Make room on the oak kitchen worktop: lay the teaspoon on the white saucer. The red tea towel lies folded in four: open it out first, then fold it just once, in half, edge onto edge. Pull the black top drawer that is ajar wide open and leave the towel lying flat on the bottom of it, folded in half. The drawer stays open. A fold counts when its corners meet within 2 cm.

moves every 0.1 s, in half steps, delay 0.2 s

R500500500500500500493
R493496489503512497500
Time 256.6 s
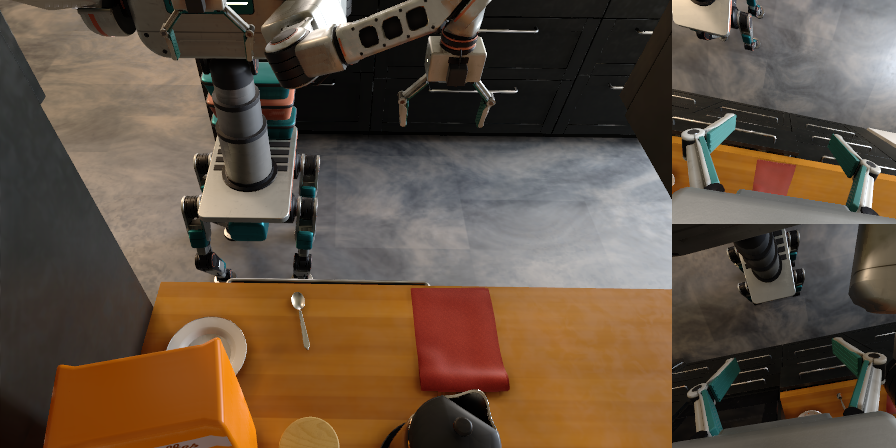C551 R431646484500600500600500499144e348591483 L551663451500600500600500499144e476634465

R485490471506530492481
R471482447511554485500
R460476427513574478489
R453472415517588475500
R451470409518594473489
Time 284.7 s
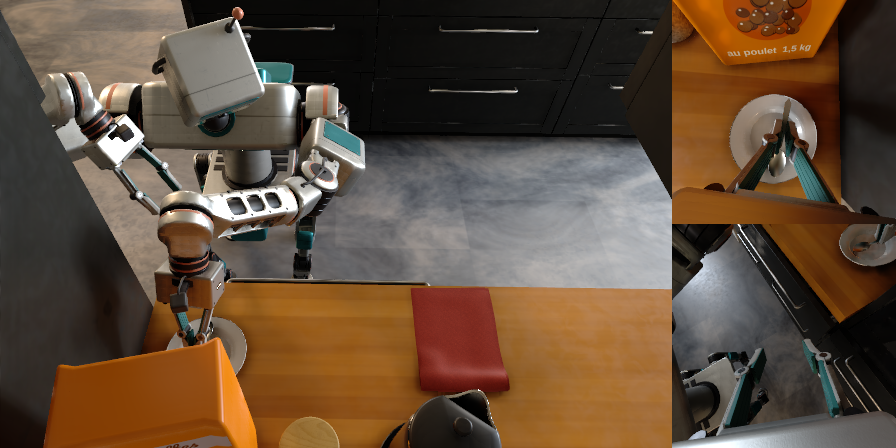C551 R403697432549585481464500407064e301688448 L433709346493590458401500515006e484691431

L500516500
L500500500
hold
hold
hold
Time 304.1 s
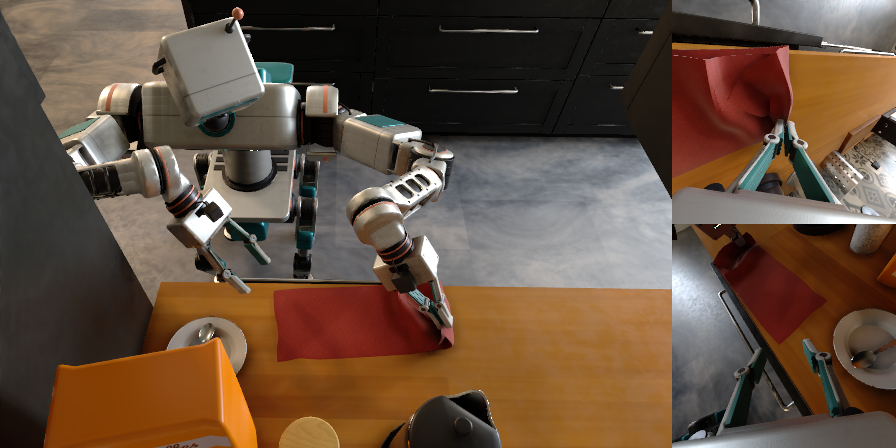C551 R458704383556579474457500410064e353689434 L548709364553579469581442491003e550694451

hold
hold
R503500495
hold
hold
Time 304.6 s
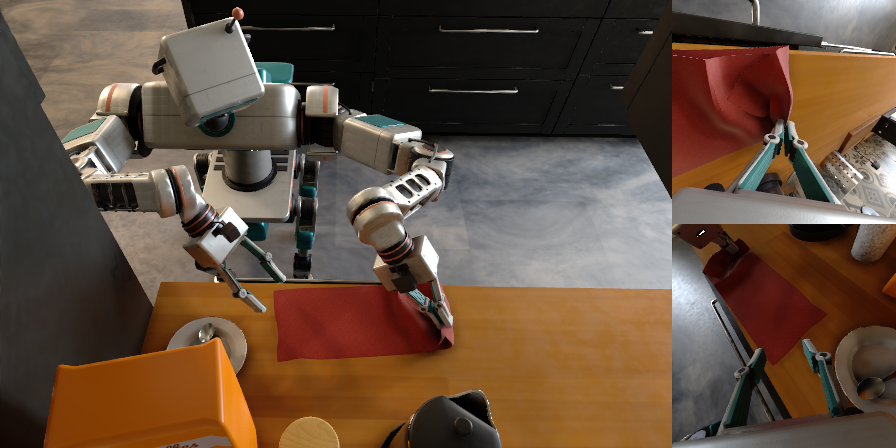C551 R463706378556578473457500410064e360690434 L548709364553579469581442491003e550694451

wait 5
L500498500
hold
hold
L500500500500500500517
hold
hold
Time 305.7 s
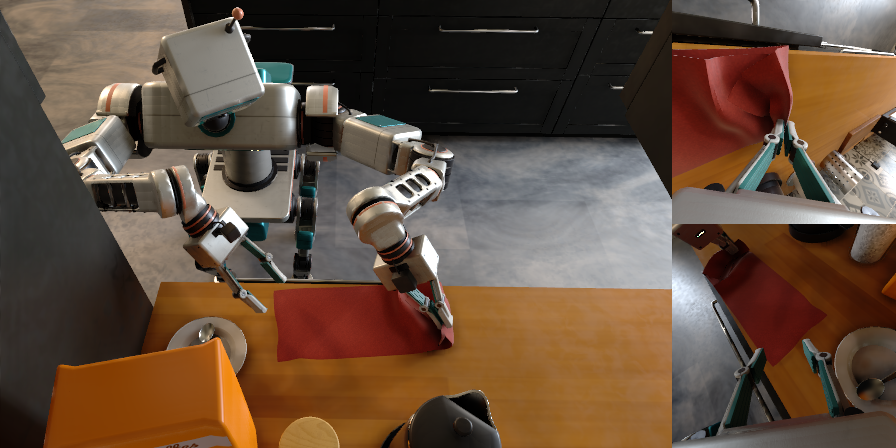C551 R463706378556578473456500410064e360690434 L548709364553579469581442491003e550694451

hold
L500500500500500500515
hold
hold
hold
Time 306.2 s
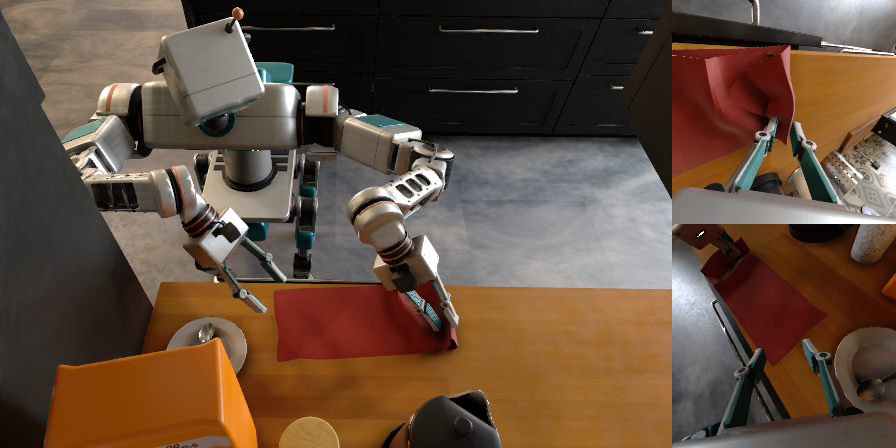C551 R463706378556578473456500410064e360690434 L548709364553579469581442491035e550694451

L498498500
L498494500
L498492500
Re495492503
Re493484504 Le498506500
R504502499e496478507 L495490503
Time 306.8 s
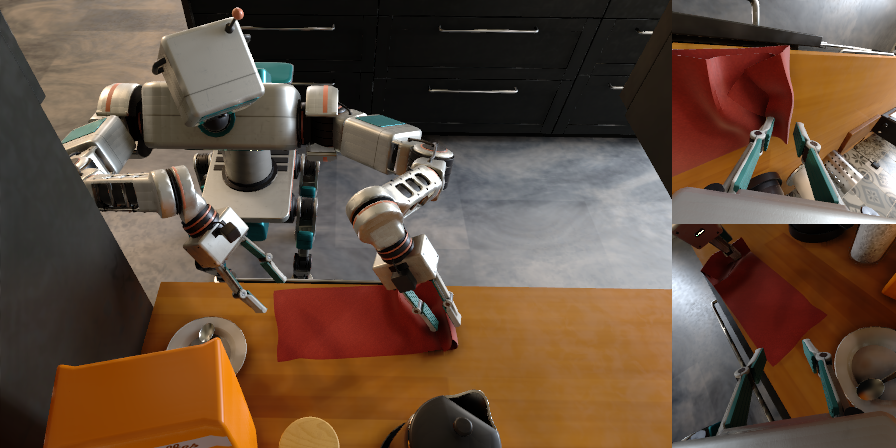C551 R463706378556578473456500410064e360690434 L548708364553579469581442491035e550694451

R518506498500500498500 L484474510
R532512494 L471456515
R542514494499500496500 L460440522
R542514494 L458440522
R530512495e522494507 L471458517
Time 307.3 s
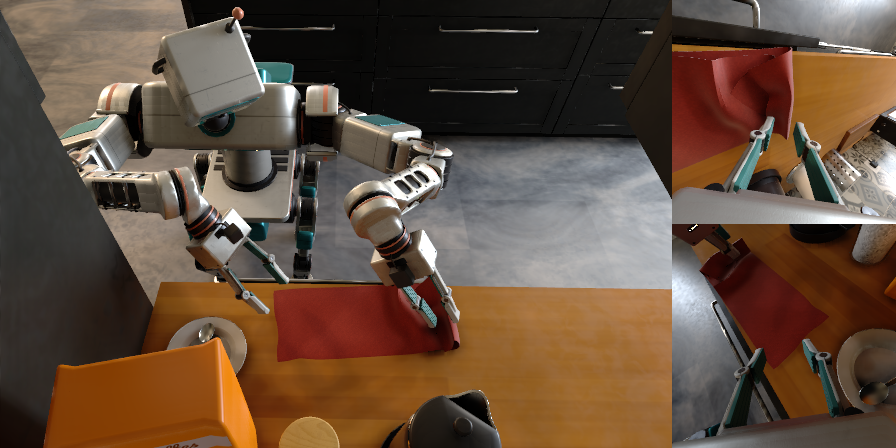C551 R465707377557578473457500410064e361688435 L546706365553579469581442491035e549692451

Re510482508
R507502496 L493490504502502500506
R514504497 L485494506509516502500
R521510493500500498500 L473494507519534504515
R524508496 L465494510531554507500
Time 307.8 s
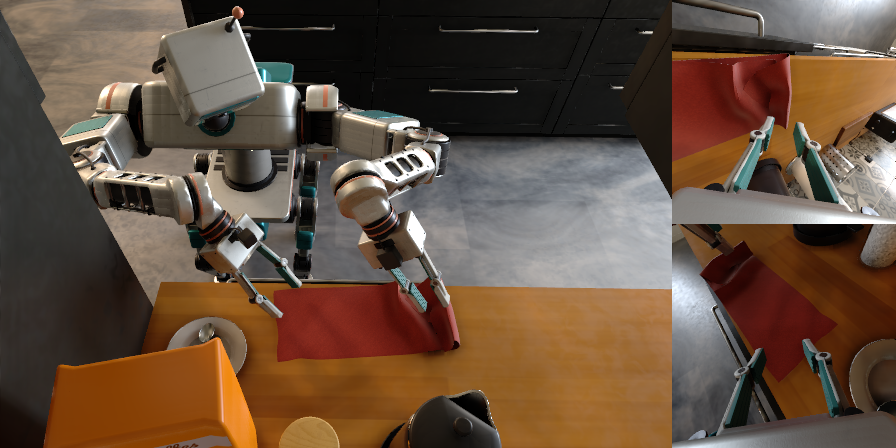C551 R471709377558577472457500410064e365687436 L541698368553579469581442491035e546685452

L462498511537568509508
L457506510544576510500
L457514510546580512509e490496494
L457516510546580512500e485484496
R500500500 L457518510546580512503e478476495
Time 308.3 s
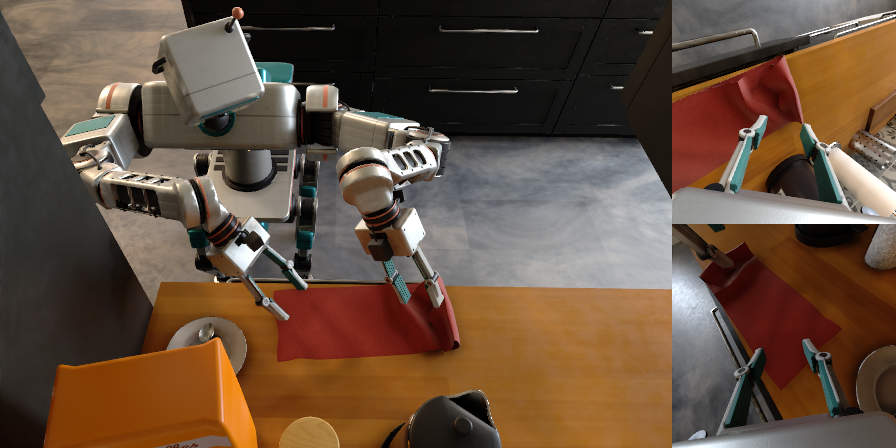C551 R474710376558577472457500410064e368687436 L534697370537588470571452449062e546685451

L453524509546580503500e469474489
L448532506546578495500e457470484
L443540503546578487500e446466480
L443546503545576481500e441470475
Re499492502 L449544502541568482500e442478475
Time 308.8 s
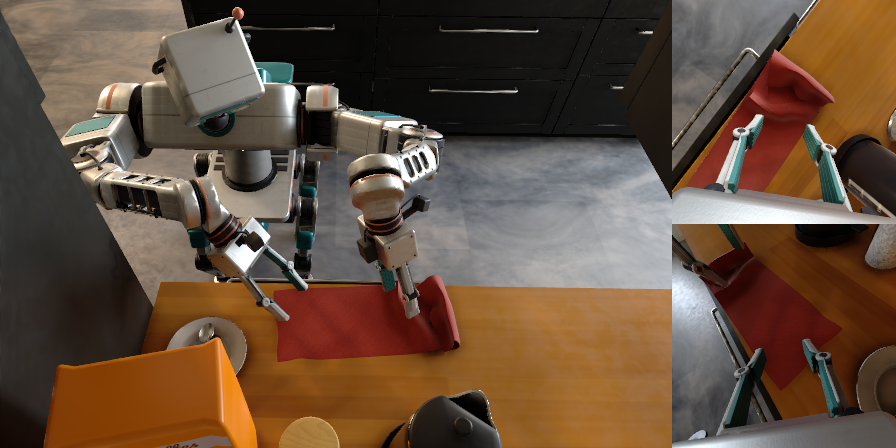C551 R474710376558577472457500410064e368687436 L525702372522596484533477409070e539680449

L459538502535556483500e449488475
L473524500522536489500e468494485
hold
hold
hold
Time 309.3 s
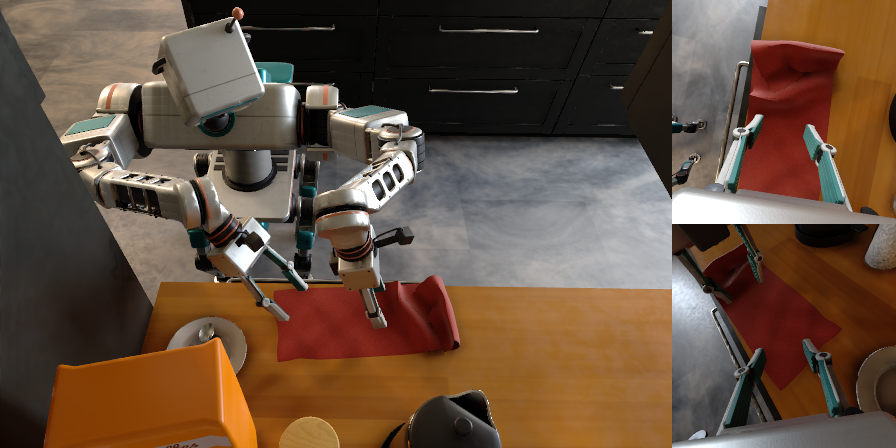C551 R474710376558576472457500410064e368686437 L517709372529596496495498400070e531677446

hold
hold
R500500500
R498504499
R495506497
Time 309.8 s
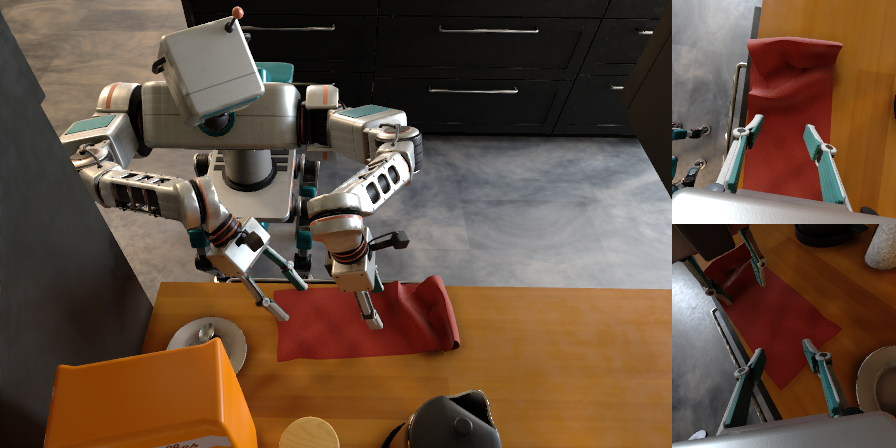C551 R474710376558576472457500410064e368686437 L516710372530595497492499400070e530677446

R493508498
R493510498
R495512497
R498514499
R498514500
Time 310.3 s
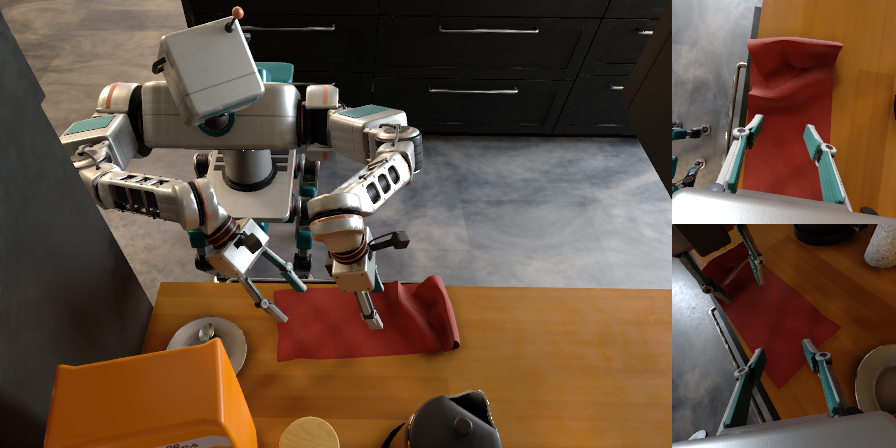C551 R473711375558576472457500410064e367687436 L516710372530595497492499400070e530677446

R500516500
R500516500
R500516500
R500500500
hold
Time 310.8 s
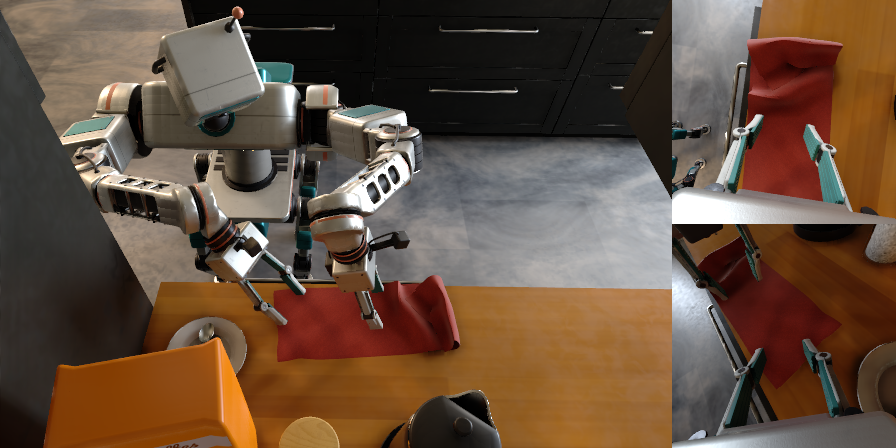C551 R473714375558576472457500410064e366688435 L516710372530595497492499400070e530677446

hold
hold
hold
hold
hold
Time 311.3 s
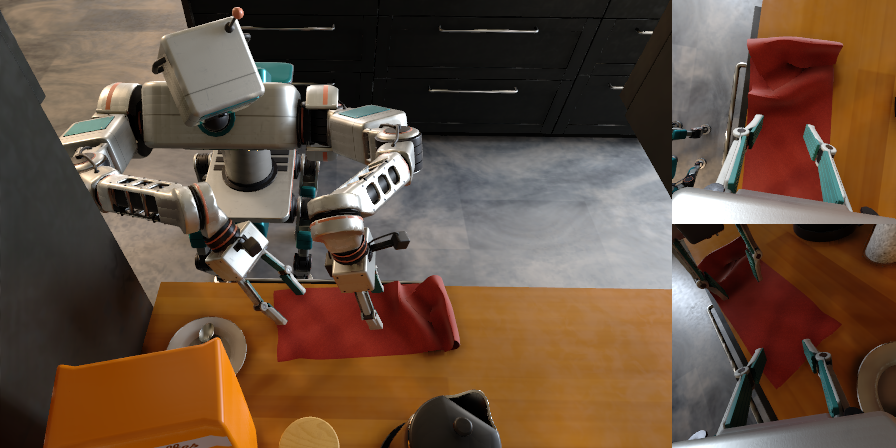C551 R473713375558576472457500410064e366688435 L516710372530595497492499400070e530677446

L504506499498500484500
L507512496498500467500
L511516495496500451500
L517516496497500445500
L539512499497500453500
L560510502499500469500
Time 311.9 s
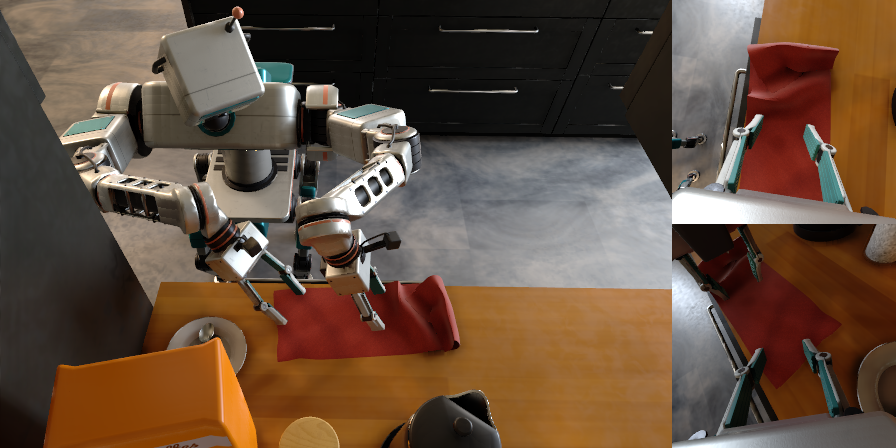C551 R473713375558576472457500410064e366688435 L517711372541591496492499400070e529677445

L579506504498500484500
L588504506500500492500e548510521
L590502505501500494500
L592500507501500494500
L592502507501500494500
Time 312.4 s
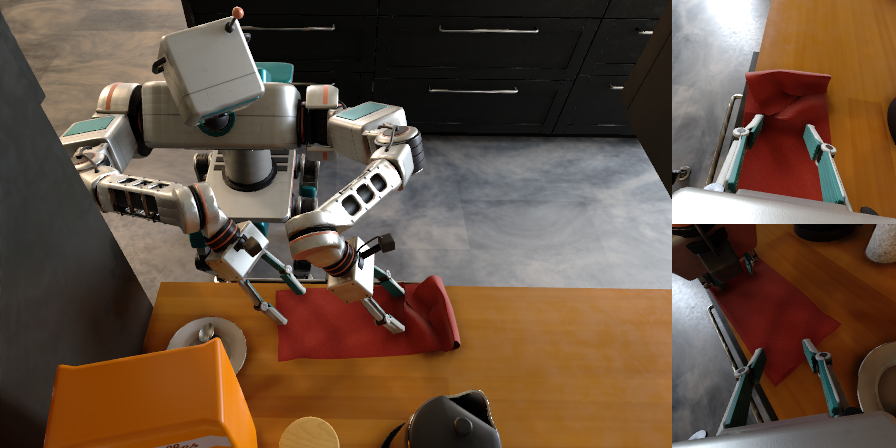C551 R473713375558576472457500410064e366688435 L528713372560580494492499400070e532678446

L590502507499500494500
L590498507498500492500
L590494507
L590486507
L588480506
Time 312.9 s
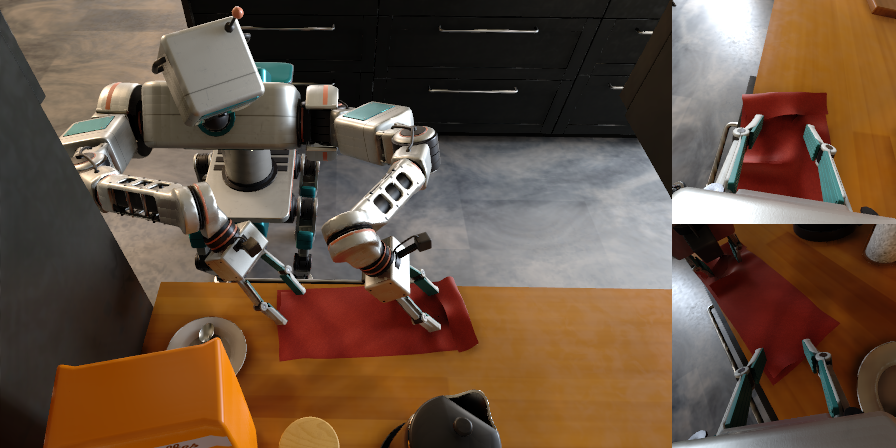C551 R473713375558576472457500410064e366688435 L545713373563578494492499400070e541681450

L586474506
L586472506e525522508
L586474506e524530506
L588478507e524532505
L584480506e520526505
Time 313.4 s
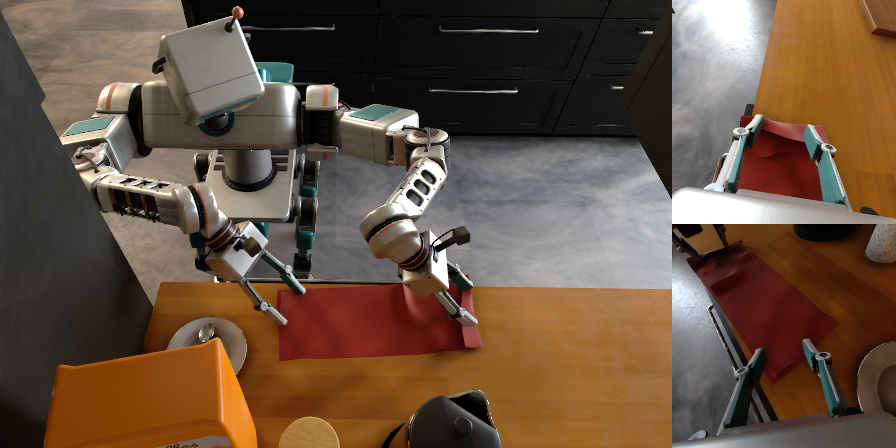C551 R473713375558576472457500410064e366688435 L562709374564577494492499400070e548685453

L578482506e515520503
L554488503e511514503
Le506508499
hold
hold
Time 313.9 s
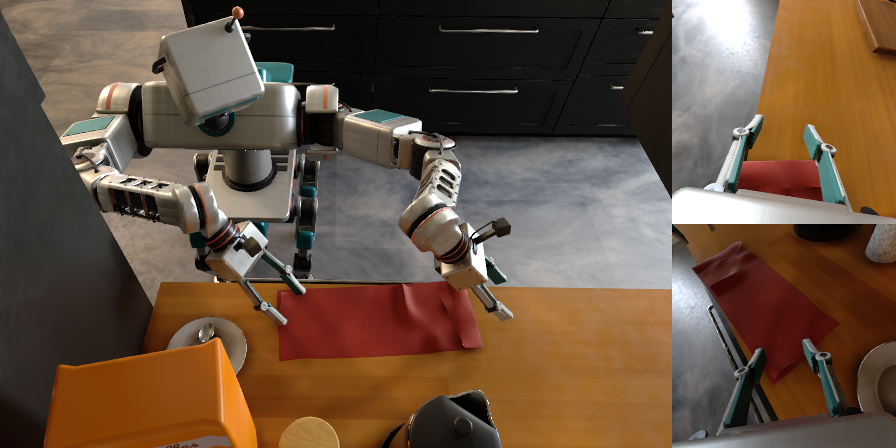C551 R473713375558576472457500410064e366688435 L578705375564577494492499400070e551690454

hold
L500500500
L496500501
L471496501493500504500
L440492500482500511500
L403488499471502517500
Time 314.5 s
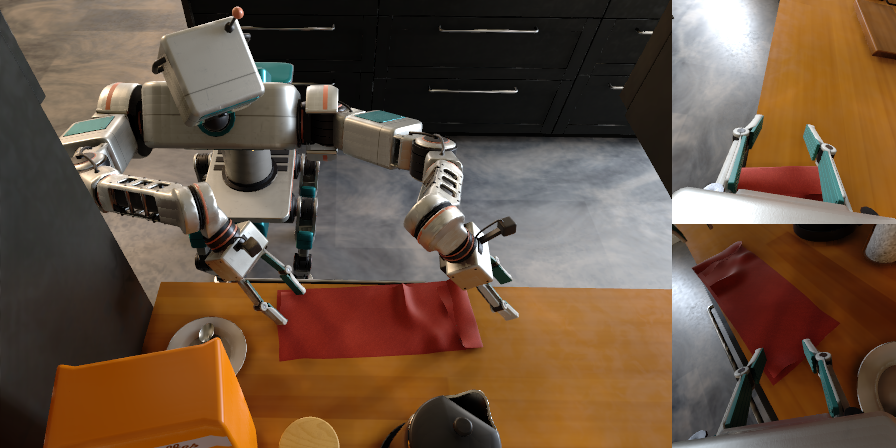C551 R473713375558576472457500410064e366688435 L579705375564576494492499400070e552691454

L379488501466502521500
L364492500474502519500
L356496500485502516500
L352498501495500512500e458458481
L354500500500500510500e448462471
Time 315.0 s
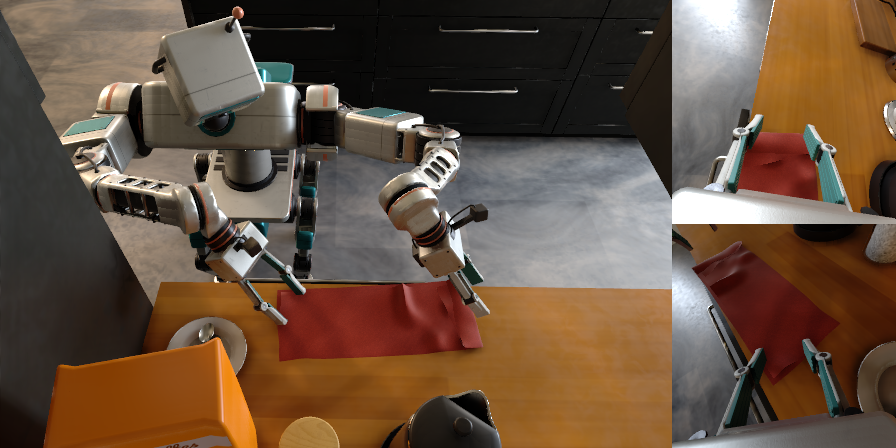C551 R473713375558576472457500410064e366688435 L562703375557580481492482402070e554687458

L370500500e450472473
L395500499501502506500e455476474
L430500500e471488482
hold
hold
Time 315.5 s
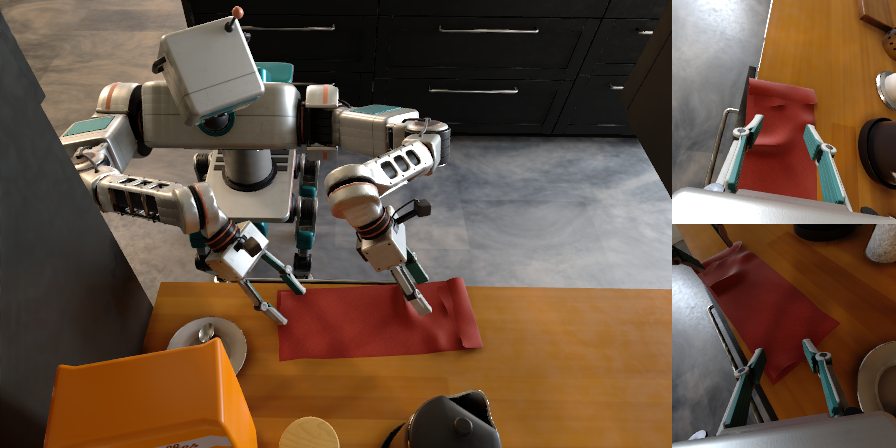C551 R473713375558576472457500410064e366688435 L534703375552583478492479402070e545679454

L496502499500500502500
hold
hold
L504502501493486512493
L509504502487470522483
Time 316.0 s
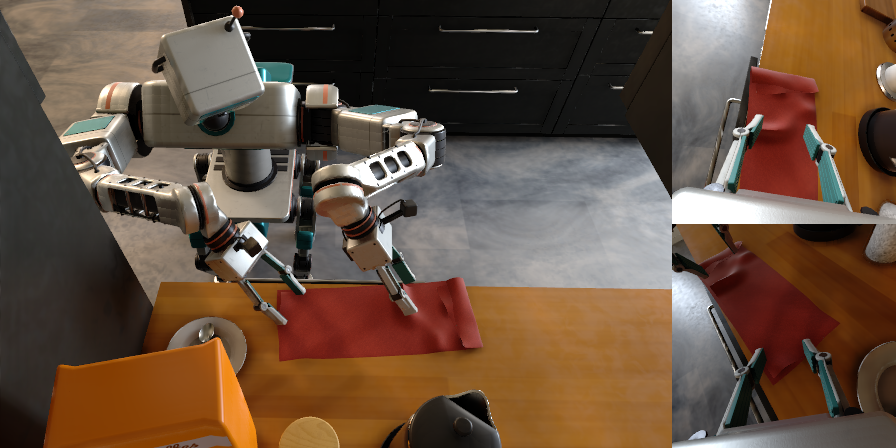C551 R473713375558576472457500410064e366688435 L531703376551583478492480402070e544679453

L515508503478454536500
L517510502473442543488
L517512502471436550500
L519512502470434553490e539518526
L517512502468434553500e545526526
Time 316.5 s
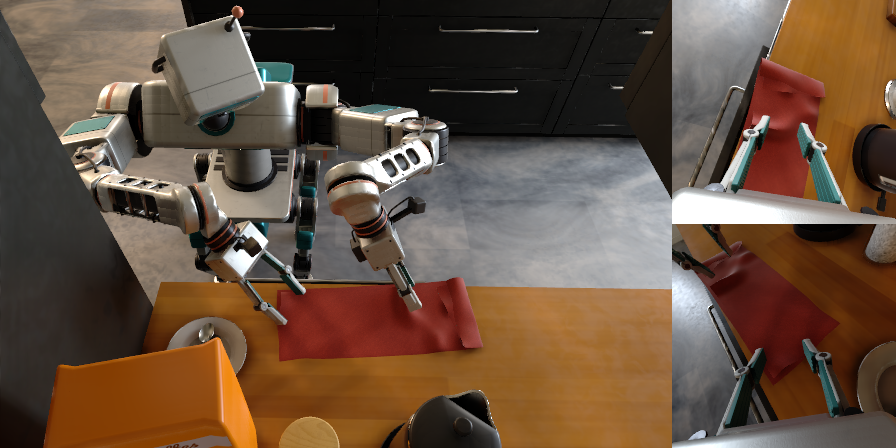C551 R473713375558576472457500410064e366688435 L533704376542588480515471405043e546679455

L519512502468432553490e552544527
L518512500468432553500e554554526
L518510500468432553490e553562524
L518510500468432553500e554568528
L521510501470432553494e556570534
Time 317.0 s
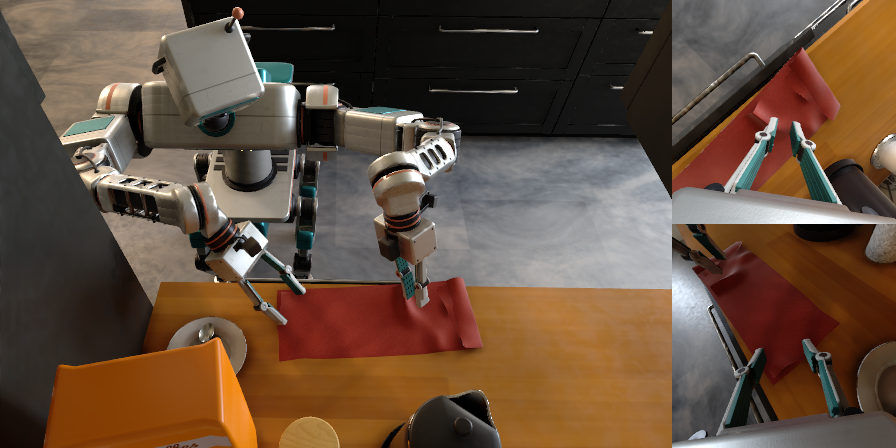C551 R473713375558576472457500410064e366688435 L536706376520595475564468430023e555685460

Re502502500 L521510501470434553500e552574537
L521510501470436553495e552566545
L523512501475446543500e543558543
L527518502481460531500e537542541
L531524501488476519500
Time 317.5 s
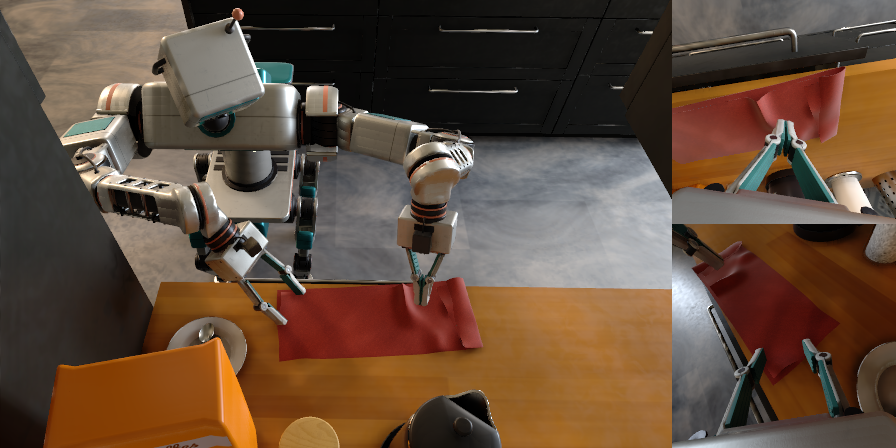C551 R473713375558576472457500410064e366688435 L540708376501591459595487472000e565698466

L538530503
L540526503
L540520503
L540510503
L540504503
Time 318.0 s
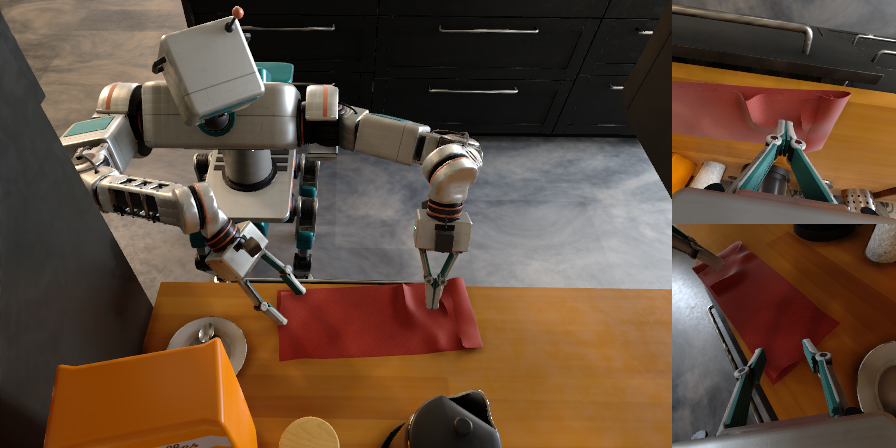C551 R473713375558576472457500410064e366689435 L546713376496587451600500491000e571706473

L538500503
L533498502
L530492503
L527486502
L523480503
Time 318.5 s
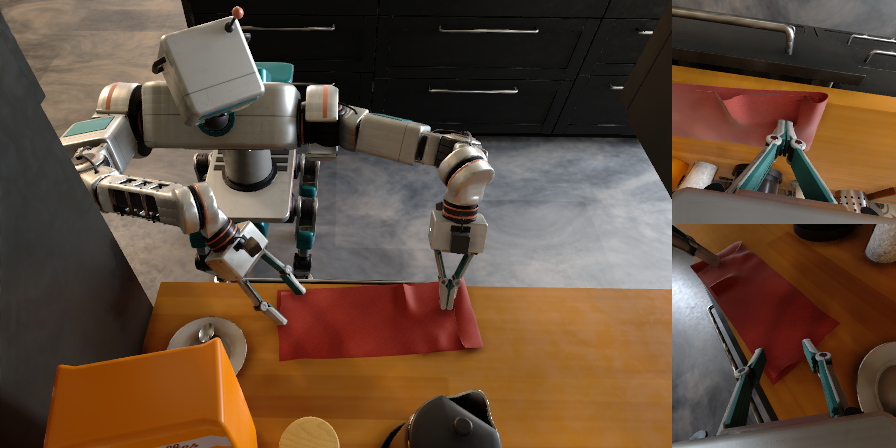C551 R473713375558576472457500410064e366689435 L554713377495587451600500490000e572706475

L523478501
L525480500
L529482501
L533486502
L538490503
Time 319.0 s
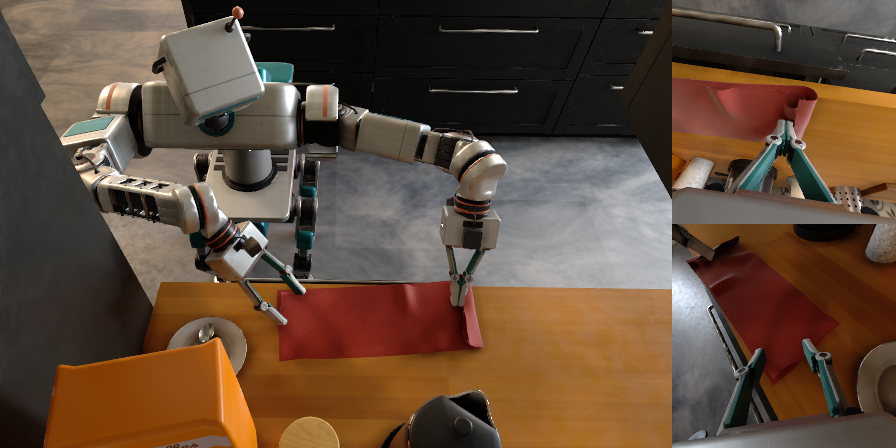C551 R473713375558576472457500410064e366689435 L559710377496587451600500491000e572705474

L544496502
L552504502
L554510503
L554514503
L540510503
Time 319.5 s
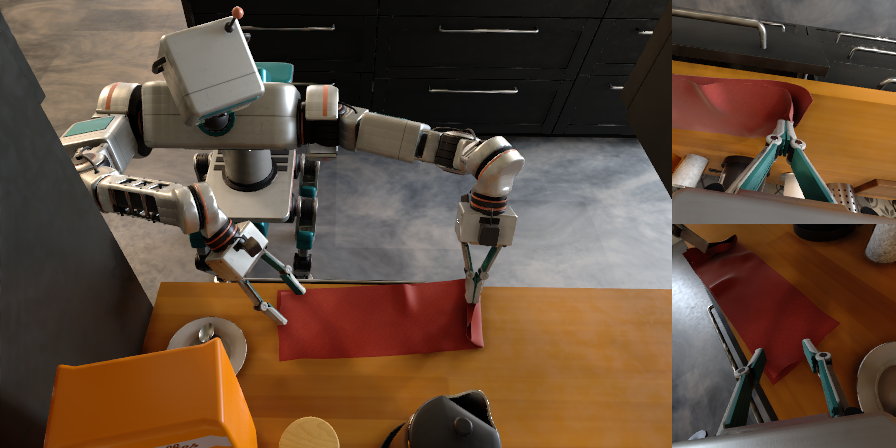C551 R473713375558576472457500410064e366689435 L566708377495587451600500490000e572704475

hold
hold
L502502500
hold
hold
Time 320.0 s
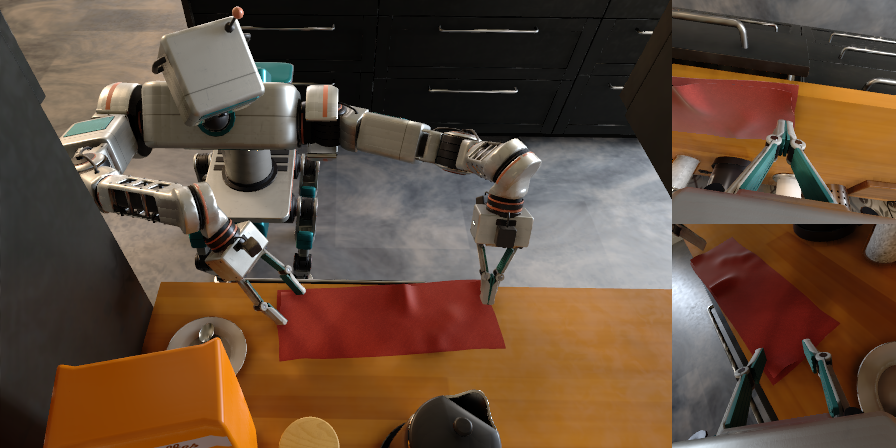C551 R473713375558576472457500410064e366688435 L573710378496587451600500490000e573705476

L486506501
L476512504
L472518503
L478520501
L490518492
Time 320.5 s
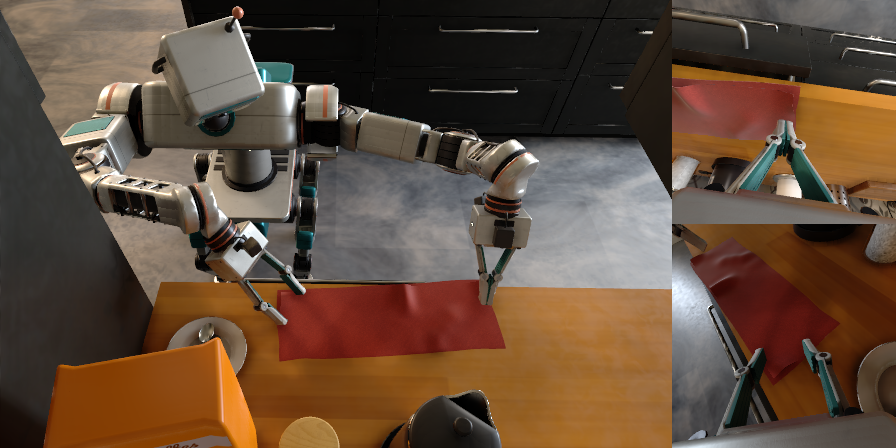C551 R473713375558576472457500410064e366688435 L571711378496587451600500491000e573706477

L502514483
R500502498500498500500 L509508471
R500502498498496500500 L514502466
R500502498498494500500 L514494466
R501502498498492500500 L512486474501502498510
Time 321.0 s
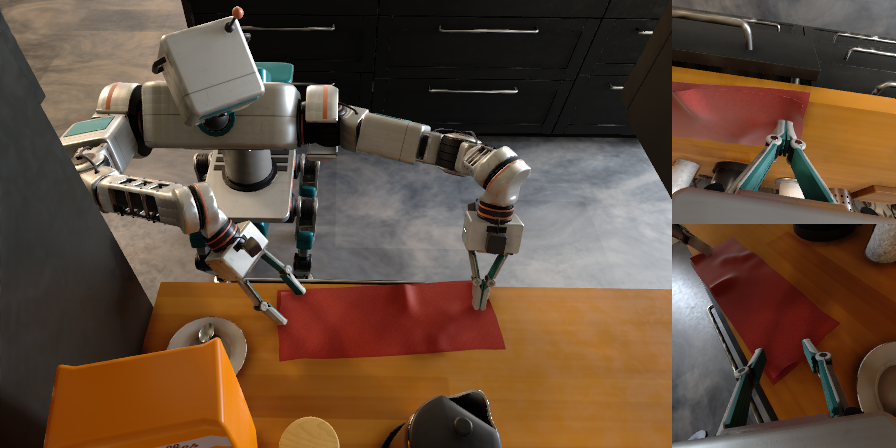C551 R473713375558576472457500410064e366689435 L569714376496587451600500491000e573707476

L506482484504510493507
R500502498500494500500 L503482495511522487513
L500488502521538476500
L499490506529552468513
L498492507536562462500
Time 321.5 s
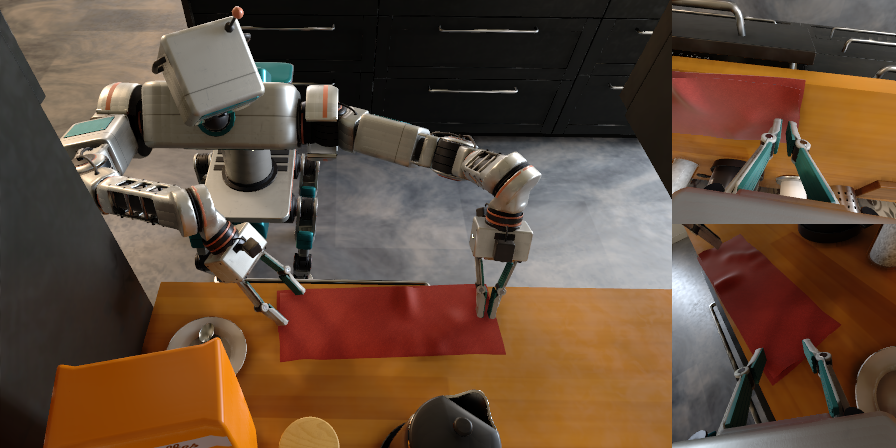C551 R473713375559576474461500408064e366689435 L571712372496589455599497484005e567703468

L498492509538566460510
L498494509539568458500
L500494510539570458509
L500494508539570456500
L500492508539570458509e446462464
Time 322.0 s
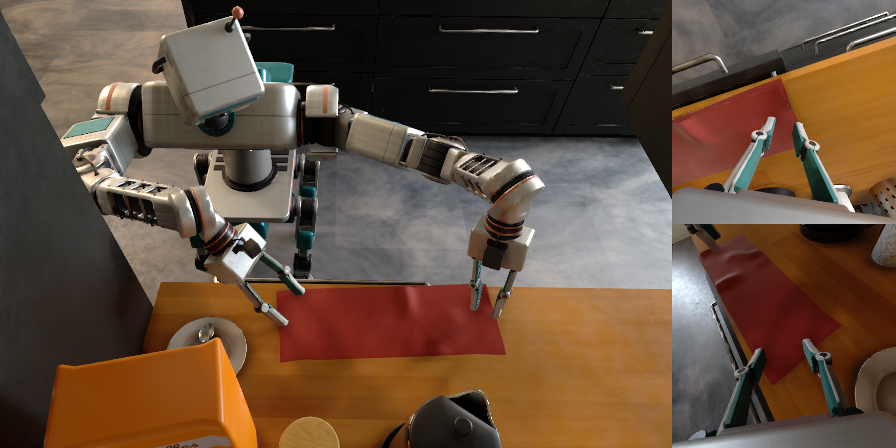C551 R473713375560576475461500408064e366689435 L571710373503597474584484448031e558696458

L502492508539570456500
Re500498500 L502490508541568457509e466464486
Re500498500 L502490508539568458500e476470494
L502492508540566460505e486476503
L501492506535560465500e495486503
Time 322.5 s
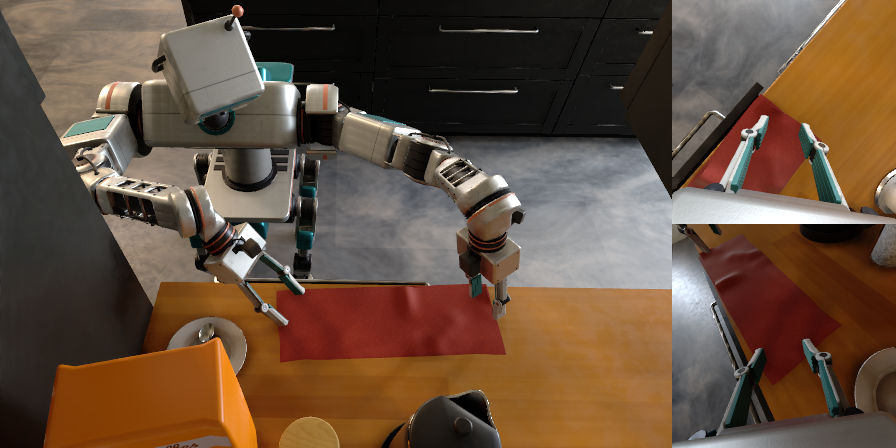C551 R473713375560576475461500408064e366689435 L571709375524597493544483412059e548689451

L501494506528550471500e503490505
L501496504518532481500
L500498502510516489500
hold
hold
